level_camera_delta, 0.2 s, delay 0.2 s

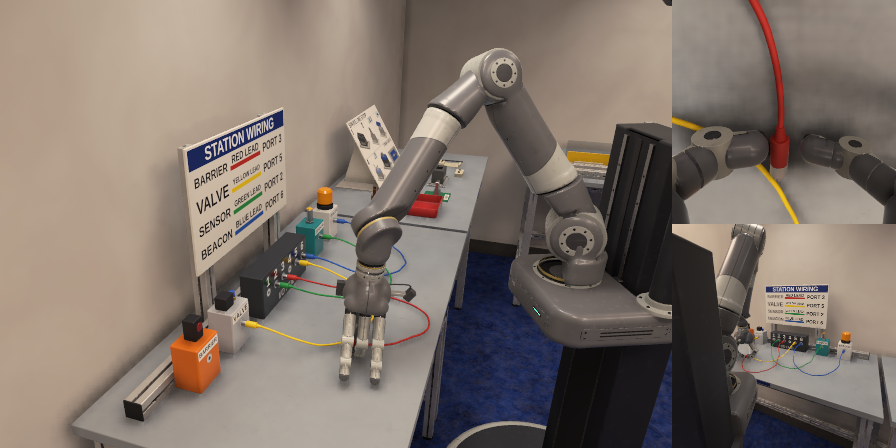R 55 695 963, -10 99 -3, -4 -3 -100, 21, tips 0 -23 157, 30 125 157, 0 21 160, -30 125 157. Base. Camera 699, 0 39 92, 100 -1 0

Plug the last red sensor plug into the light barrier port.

R501505499500500500493t500503501i500500500m500496500r500499501 B500500500
